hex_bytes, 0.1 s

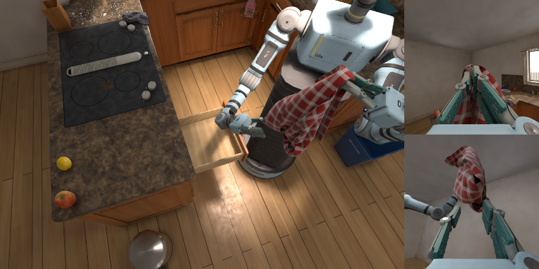R 236 749 399, 61 -64 -47, -62 -2 -78, 46. L 345 414 336, -87 -34 35, 37 0 93, 3. Camera 1970, 0 90 44, 100 0 0

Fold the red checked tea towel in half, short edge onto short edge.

7FF7FE8088057FD8169D2800800800800800800FFF
